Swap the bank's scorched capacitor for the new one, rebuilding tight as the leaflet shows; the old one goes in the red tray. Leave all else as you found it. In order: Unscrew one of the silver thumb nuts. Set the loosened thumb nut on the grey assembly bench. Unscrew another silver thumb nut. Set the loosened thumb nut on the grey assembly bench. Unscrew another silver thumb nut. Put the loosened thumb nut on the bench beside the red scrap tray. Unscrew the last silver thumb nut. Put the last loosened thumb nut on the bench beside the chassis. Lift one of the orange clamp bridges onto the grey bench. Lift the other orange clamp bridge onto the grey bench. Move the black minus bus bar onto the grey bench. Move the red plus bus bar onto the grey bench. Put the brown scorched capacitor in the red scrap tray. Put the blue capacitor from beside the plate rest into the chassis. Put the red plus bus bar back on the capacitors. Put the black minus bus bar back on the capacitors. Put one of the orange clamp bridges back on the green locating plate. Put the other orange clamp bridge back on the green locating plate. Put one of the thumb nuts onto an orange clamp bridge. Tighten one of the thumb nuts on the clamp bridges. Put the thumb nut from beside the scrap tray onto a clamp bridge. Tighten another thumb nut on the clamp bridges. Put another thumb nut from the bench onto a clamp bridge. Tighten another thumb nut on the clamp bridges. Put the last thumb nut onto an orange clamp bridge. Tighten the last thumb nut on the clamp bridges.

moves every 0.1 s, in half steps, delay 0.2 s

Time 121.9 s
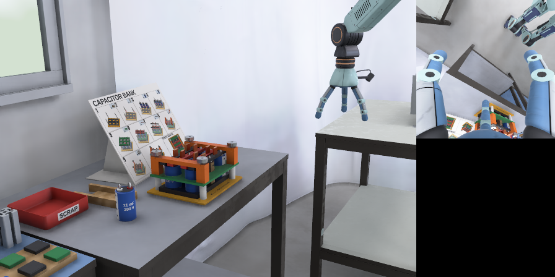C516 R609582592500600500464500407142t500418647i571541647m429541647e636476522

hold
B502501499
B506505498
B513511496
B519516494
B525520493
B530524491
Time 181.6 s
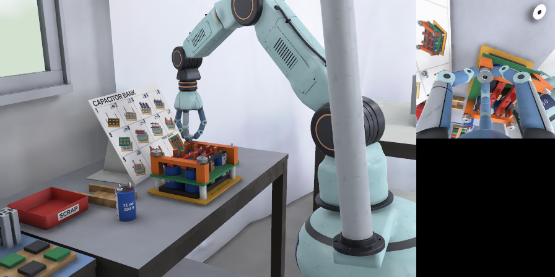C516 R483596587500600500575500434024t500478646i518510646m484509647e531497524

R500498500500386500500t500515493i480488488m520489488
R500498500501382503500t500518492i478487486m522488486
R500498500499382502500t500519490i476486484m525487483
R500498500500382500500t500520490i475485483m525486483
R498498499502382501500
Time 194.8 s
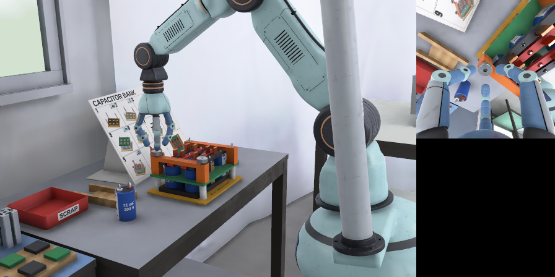C516 R461591548500600500594500467041t500471646i525515646m475515646e526490506

R500520500t500504500i496498500m504498500
R500512500
R500506500i496498500m504498500
Rt500504501i496497500m504497500
Ri496497500m504497500
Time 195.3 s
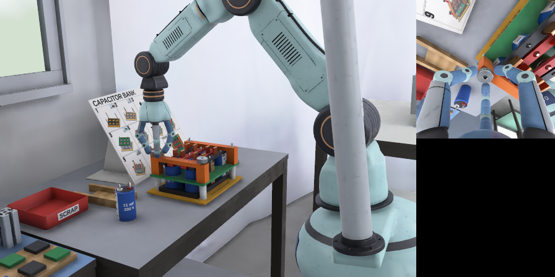C516 R461597549500600500593500464035t500475646i522513646m478513647e524492507

Rt500504500i496497500m504497500
Rt500501500i496498500m504498500
Ri500501500m504498500
Rt500506498i494497497m506497497
R500500500500492500500t500514494i484491491m515491491
R500500500502452501500t500517492i480488489m518489489
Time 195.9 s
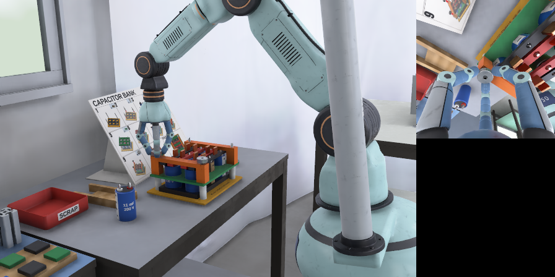C516 R461597549500600500593500464027t500477647i519511647m482510647e524492507

R500500500502406501500
R500500500500384500500t500516493i481487489m519490489
R500498500500382500500t500518491i479486487m522489487
R500498500500384500500t500520490i477485485m524488485
R501500498500382500500t500521489i476484483m525487483
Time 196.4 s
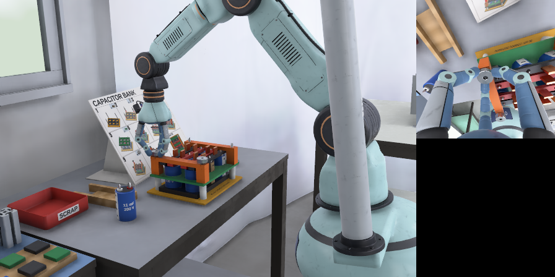C516 R461597549500600500594500533023t500480646i516510646m483509646e524492507

R501498498499382502500i476484484
R501498498499382502500t500520490
R501498498500384500500
R501498498500380500500
R501498498500382500500
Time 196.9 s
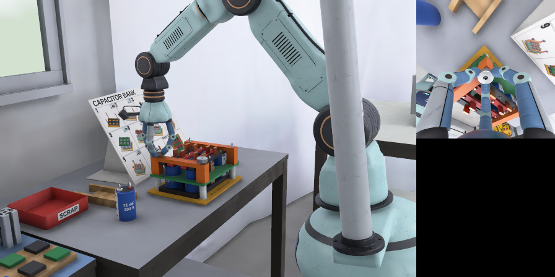C516 R461597549500600500511500599022t500480646i517510646m484509646e524492507

R501498498500384500500
R501498498500382500500
R501498498500380500500
R501498498500382500500
R501498498500382500500i476482483m525486483
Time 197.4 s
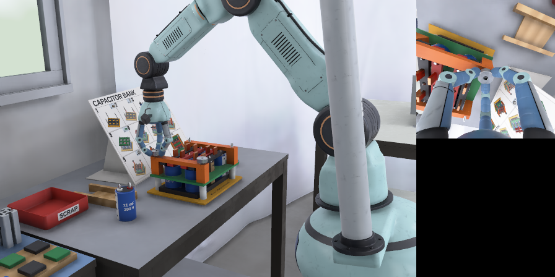C516 R460597549500600500415500553022t500481646i516511646m484510646e523492507

R503498499500382500500
R503498499500382500500
R503498499500384500500
R503498499502382501500
R503498499502382501500
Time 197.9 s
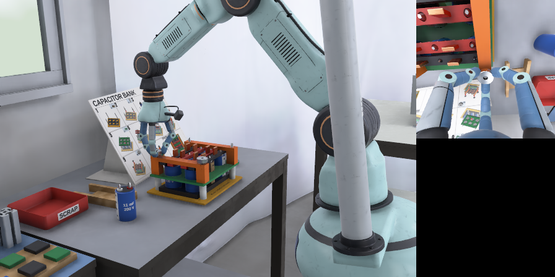C516 R460597549501600500416500446022t500480646i516510646m483509646e523492507

R503498499500382500500
R503498499500384500500
R502498501500382500500t500515493i482487489m521490489
R502498501500382500500t500505498i494495497m507497497
R502498501500390500500t500499500i501501500m499501500
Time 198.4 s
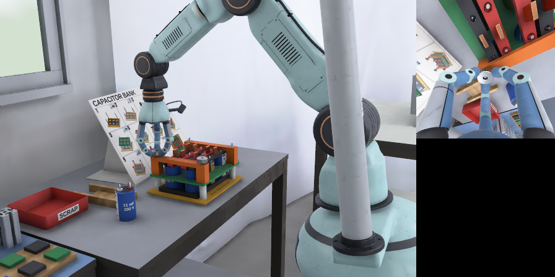C516 R460597549500600500512500401022t500480646i516510646m483509646e524492507

R502500501500432500500t500497500i503502500m497502500
R500500500500478500500t500496500i504502500m496503500
hold
Ri503501500
R500500500500508500500t500499500i503501500m498501500
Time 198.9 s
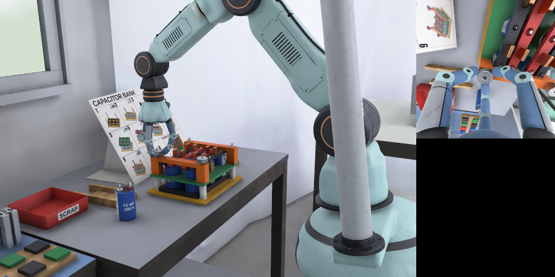C516 R461597549500600500569500428031t500476646i519512646m479511646e524492507

R500500500500550500500t500499500m499501500
R500500500500594500500t500499500m499501500
R500500500500612500500t500499500
R500500500500616500500
R500500500500618500500
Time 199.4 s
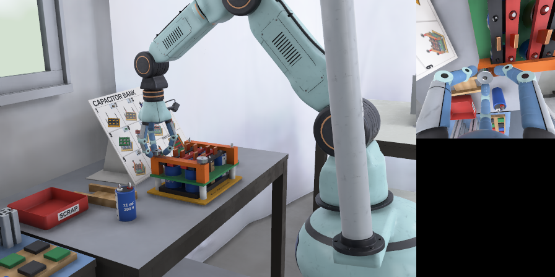C516 R461597549500600500527500404036t500474647i523513646m477513646e524492507

R500500500500618500500
R500500500500618500500
R500500500498616499500
R500500500498616499500
R500500500500618500500
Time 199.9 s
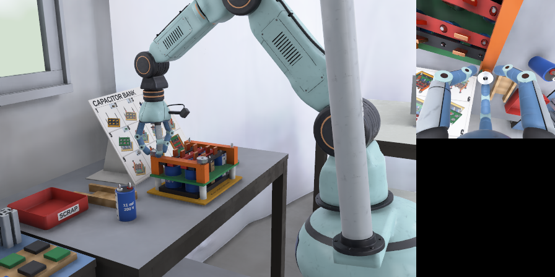C516 R461597549500600500425500434037t500473647i523513646m477513646e524492507

R500500500500620500500
R500500500498618499500
R500500500498616499500
R500500500500618500500
R500500500500618500500
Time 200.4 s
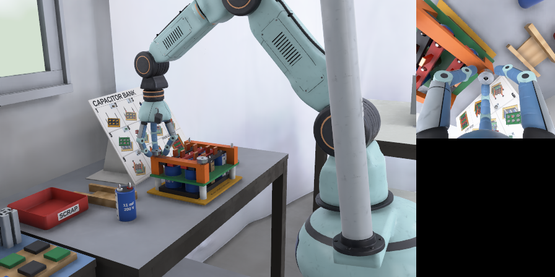C516 R461597549500600500408500539037t500473647i523513646m477513646e524492507

R500500500500618500500
R500500500498618499500
R500500500498616499500
R500500500500618500500
R500500500500618500500
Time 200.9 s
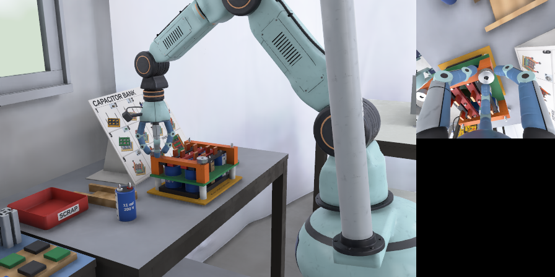C516 R461597549500600499495501600037t500473647i523513646m477513646e524492507

R500500500500620500500
R500500500501618498500
R500500500501616498500
R500500500500618500500t500505500i497498500m504498500
R500500500500616500500
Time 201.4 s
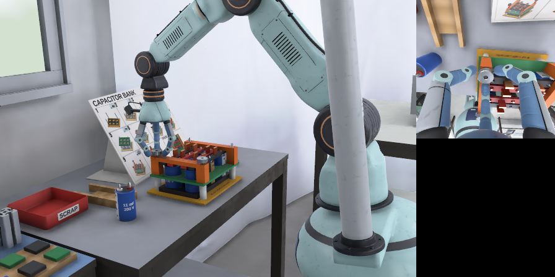C516 R461597549500600500588500547037t500473647i523513646m477513646e524492507

R500500500500610500500t500505500i497498500m504498500
R500500500500568500500i497498500m504498500
R500500500500524500500t500499500i497498500m504498500
Rt500499500i497498500m504498500
Rt500502500i499500500m501499500
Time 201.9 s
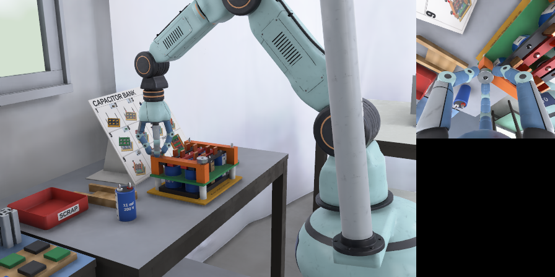C516 R461597549500600500593500464027t500478647i519511646m482511647e524492507

R500500500500490500500t500510496i490495495m510494494
R500500500500450500500t500518492i481489489m520488488
R500500500500406500500t500522488i475485483m526485482
R500498500500386500500t500521489i476485484m526486483
R500498500500382500500
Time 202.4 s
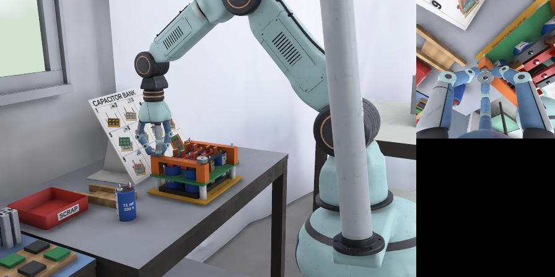C516 R461597549500600500599500489023t500480646i517510646m483509646e524492507

R500498500500382500500t500520490
R500498500499382502500
R501498498499380502500
R501498498502382501500
R501498498502384501500
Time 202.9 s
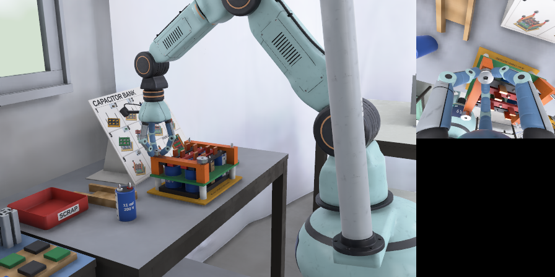C516 R461597549500600499553501585022t500480646i517510645m484509646e524492507

R501498498500384500500
R500498500500384500500
R501498498500384500500
R501498498500380500500
R501498498500382500500
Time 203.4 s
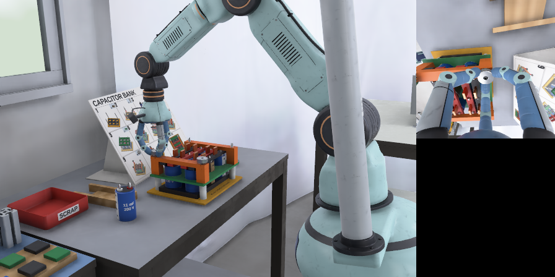C516 R461597549500600500447500585022t500481646i517511645m484509646e524492507

R501498498500382500500m526487484
R501498498500382500500
R501498498500380500500
R501498498500382500500
R501498498500382500500
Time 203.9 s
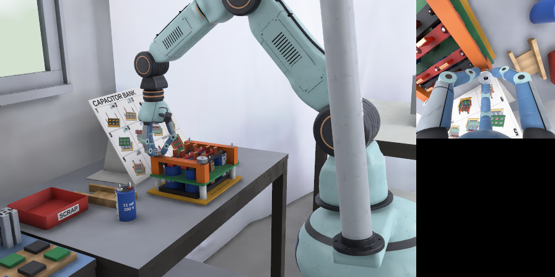C516 R460597549500600500401500488022t500481646i516511645m483510646e524492507

R501498498500382500500
R503498499500382500500
R503498499500382500500
R503498499502382501500
R503498499502382501500t500515493i482488489m521490488
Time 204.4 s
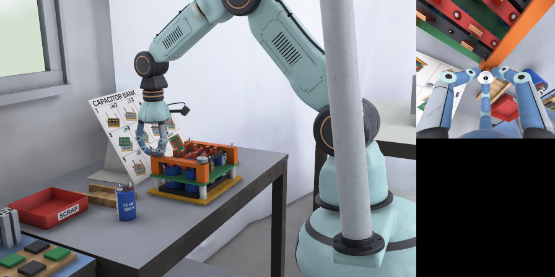C516 R460597549500600500467500405022t500481646i516511645m483510646e524492507

R503498499500380500500t500505498i494496497m507496497
R503498499500392500500t500499500i501501500m499501500
R503498499500434500500t500497500i503502500m497502500
R500500500500476500500t500496500i504502500m497503500
R500500500
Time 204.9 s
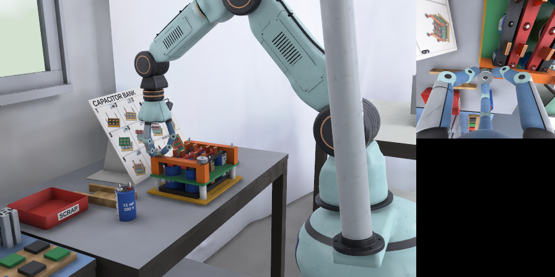C516 R461596549500600500566500425026t500478646i518512646m482510646e524491507

Ri502501500m497502500
R500500500500508500500t500499500i502500501
R500500500500550500500t500499500i502500501m498501500
R500500500500596500500t500498500
R500500500500614500500
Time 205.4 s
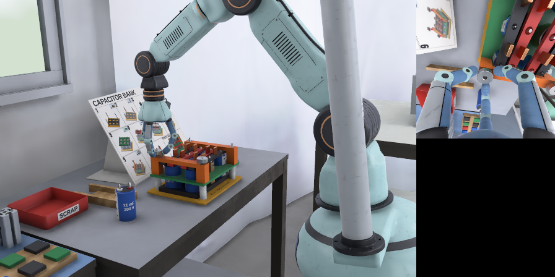C516 R461596549500600500563500423034t500475646i521513646m478513646e524491507

R500500500498618499500m499500500
R500500500498616499500
R500500500501618498500
R500500500501618498500
R500500500500616500500
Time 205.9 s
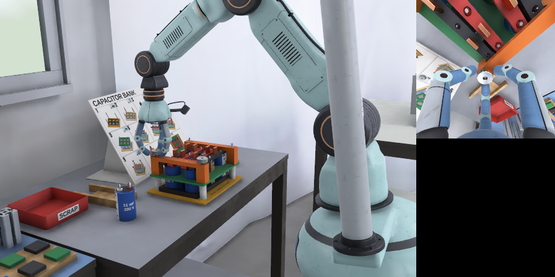C516 R461596549500600500461500408037t500473646i522513647m477513646e524492507

R500500500498618499500
R500500500498618499500
R499500502500618500500
R500500500500616500500
R500500500500618500500
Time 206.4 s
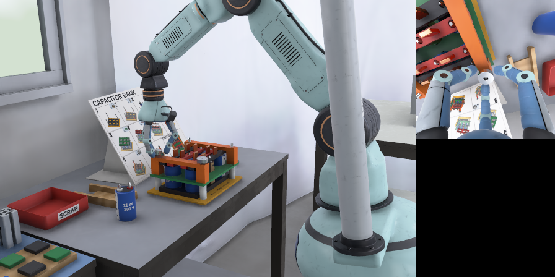C516 R461596549501600500400501495037t500473646i522513647m477513646e524492507

R500500500500618500500
R500500500500616500500
R500500500500618500500
R500500500500618500500
R500500500500618500500
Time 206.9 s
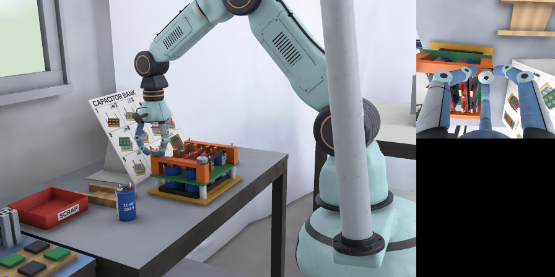C516 R461596549500600500452500588037t500473646i522513647m477513646e524492507

R500500500500618500500
R500500500500616500500
R500500500500618500500
R500500500500616500500
R500500500500616500500
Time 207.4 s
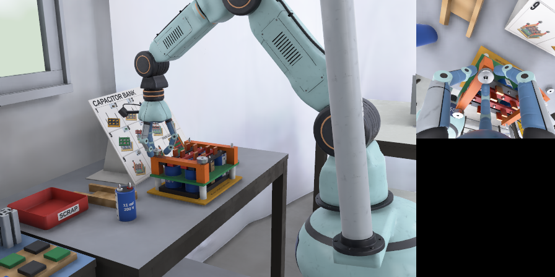C516 R461596549500600500559500581037t500473646i522513647m477513646e524492507

R500500500500618500500t500504500i496498500m504498500
R500500500500618500500
R500500500500610500500t500504500i496498500m504498500
R500500500500566500500t500504500i496497500m504498500
R500500500500522500500t500504500i496497500m504498500
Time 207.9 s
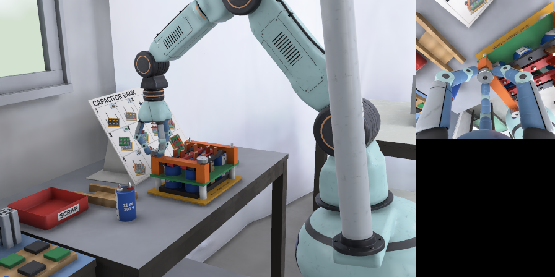C516 R461596549500600500598500482030t500476646i519511647m480512646e524492507

Rt500499500i499500500m504498500
Rt500504498i494497497m505497497
R501500498500492500500t500512494i484491491m514491492
R500500500500450500500t500516493i480489488m518489489
R500500500500406500500i481489489
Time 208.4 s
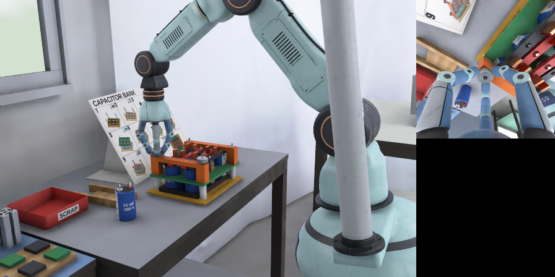C516 R461596549500600500593500464025t500478646i518510647m483510646e524491507

R500498500500386500500t500516493i481488489m519490489
R501498498500382500500t500517492i479486487m522489488
R501498498500382500500t500519490i476485484m524488485
R501498498500384500500t500520490i475484483m524487484
R501498498500382500500
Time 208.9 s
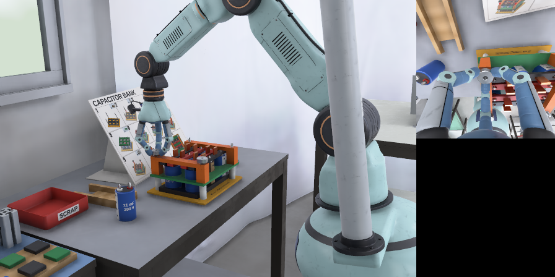C516 R461596549500600500585500553023t500480646i517510646m484509646e524492507

R501498498500382500500
R501498498499384502500
R501498498499382502500
R501498498500382500500
R501498498500382500500
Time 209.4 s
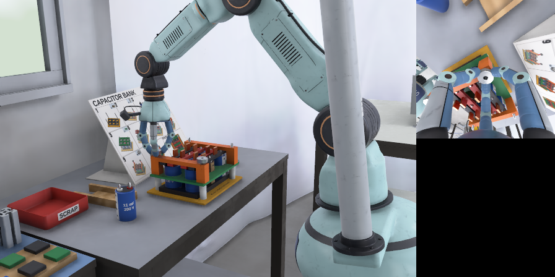C516 R461596549500600500489500599022t500480646i517510646m484510646e524492507

R501498498500384500500
R501498498502382501500
R501498498502382501500
R503498499500384500500
R503498499500382500500
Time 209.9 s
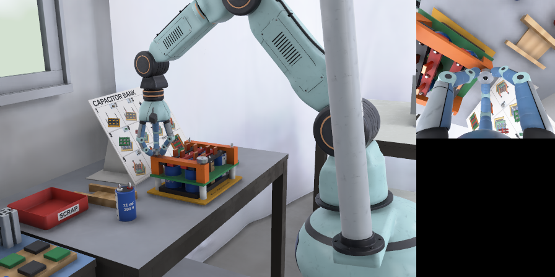C516 R460596549500600500406500533022t500480646i517510646m484510646e524492507

R503498499500382500500
R503498499500382500500
R501498498502382501500
R501498498502380501500
R503498499500382500500
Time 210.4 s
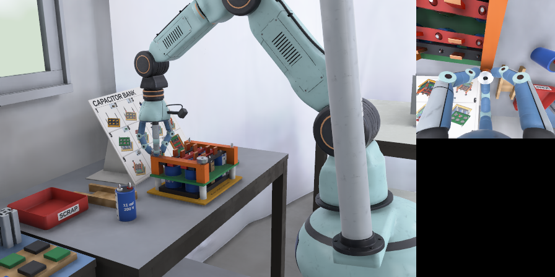C516 R460596549500600500429500429022t500481646i516510646m483510646e524492507

R502498501500382500500
R500498500502384501500t500515493i481487489m520490489
R501498498502382501500t500505498i493495497m507496497
R500498500500390500500t500499500i501500500m499500500
R500498500500432500500t500497500i502502500m497502500
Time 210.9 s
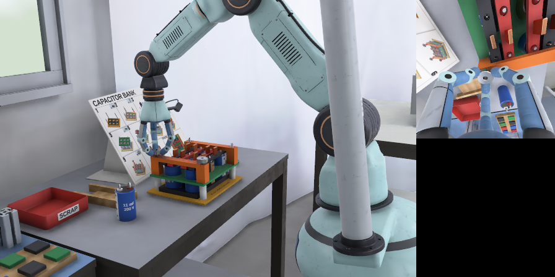C516 R461596549500600500533500406023t500480646i516510646m483510646e524492507

R500500500500478500500t500496500i503502500m496503500
hold
R500500500i503501500
R500500500500508500500i503501500
R500500500500550500500t500499500i503501500m499501500
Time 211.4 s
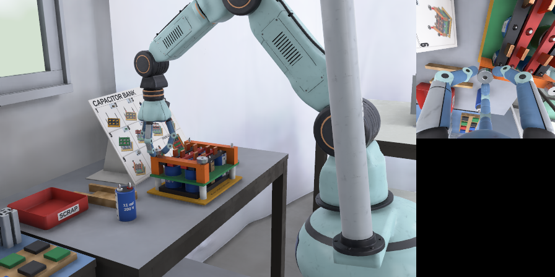C516 R461596549500600500569500428032t500475646i520512647m479512646e524492507

R500500500500596500500
R500500500500614500500
R500500500500616500500t500499500
R500500500500616500500
R500500500500618500500
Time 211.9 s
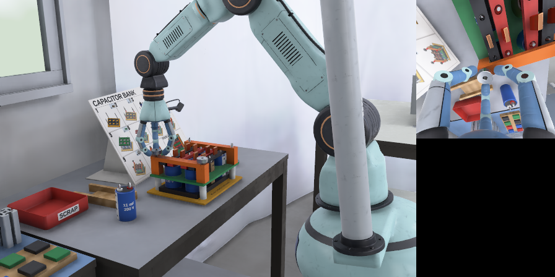C516 R461596549500600500506500400036t500474646i523513647m478513646e524491507

R500500500498618499500
R500500500498618499500
R500500500500618500500
R500500500500616500500
R500500500498618499500
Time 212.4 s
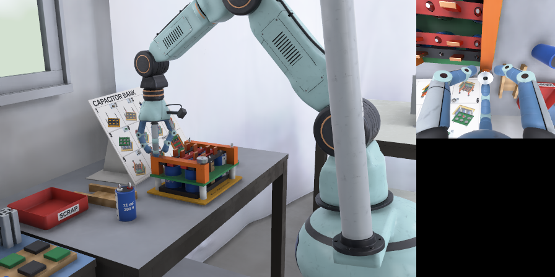C516 R461596549500600500412500452036t500473646i523513647m477513646e524491507

R500500500498620499500
R500500500500618500500
R500500500500616500500m499500500
R500500500500618500500
R500500500498618499500
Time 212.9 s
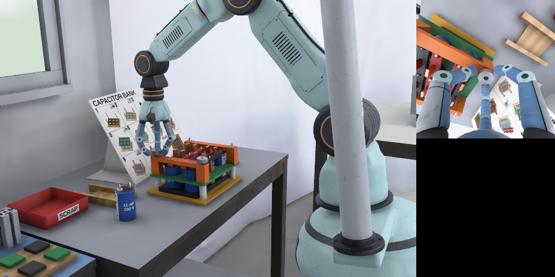C516 R461596549500600500419500558036t500473646i523513647m477513646e524491507

R500500500498618499500
R500500500500618500500
R500500500500618500500
R500500500500618500500
R500500500500618500500
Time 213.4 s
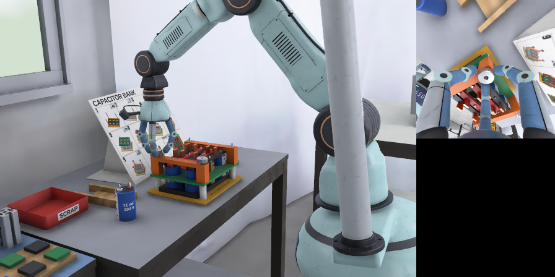C516 R461596549500600500518500598037t500473646i523513647m477513646e524492507

R500500500500616500500
R500500500500618500500
R500500500498618499500t500504500i496498500m504498500
R500500500498616499500
R500500500501610498500t500504500i496497500
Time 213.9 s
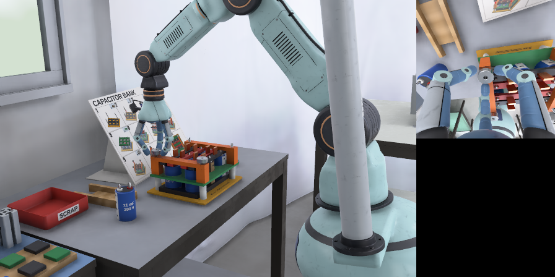C516 R461596549499600500597501526037t500473646i523513647m477513646e524491507

R500500500501568498500t500504500i496497500m504498500
R500500500500522500500t500504500i496497500m504498500
Rt500499500i499500500
Rt500501500i498499499m501500500
R500500500500492500500t500509496i488494494m510494495
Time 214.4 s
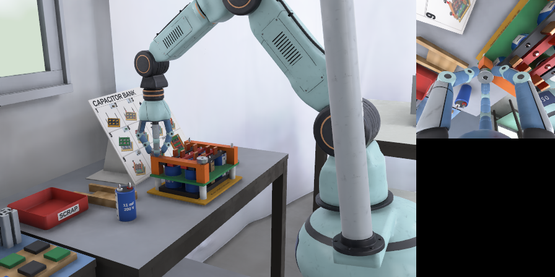C516 R461596549500600500593500463026t500478647i518510647m482510647e524491507

R500500500500450500500t500516493i480489489m517490490
R500500500500406500500t500516493i480489489m518490490
R500498500500386500500t500516493i480487488m519490489
R501498498500382500500t500518491i478486486m522489487
R501498498501380503500t500519490i476484484m524488485
